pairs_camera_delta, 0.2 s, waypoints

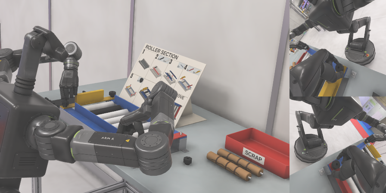R -53 162 1623, -7 94 34, -94 -17 30, 26, tips 14 18 124, 15 75 126, 6 43 74, -10 40 66, -21 39 59. L -337 24 1967, -6 94 33, 0 -33 94, 14, tips 17 -26 124, 15 -66 125, 7 -45 62, -10 -43 56, -22 -42 51. Base. Camera 1598, 6 -94 -33

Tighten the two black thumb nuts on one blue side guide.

R: position x=+0 y=+0 z=+0 rotation rx=+0.1 ry=-4.1 rz=-1.4 thumb thumb_x=+0 thumb_y=+0 thumb_z=+0 index index_x=+0 index_y=+1 index_z=+0 middle middle_x=+0 middle_y=+0 middle_z=+0 ring ring_x=+0 ring_y=+1 ring_z=+0 little little_x=+0 little_y=+0 little_z=+0 | L: position x=+0 y=-1 z=+0 rotation rx=+0.0 ry=+0.4 rz=+0.1 grip=-14 thumb thumb_x=-8 thumb_y=-19 thumb_z=-6 index index_x=+4 index_y=+21 index_z=-7 middle middle_x=+0 middle_y=+0 middle_z=+0 ring ring_x=+0 ring_y=+0 ring_z=+0 little little_x=+1 little_y=+1 little_z=+1 | base forward=+0 left=+0 turn_left=+0.0
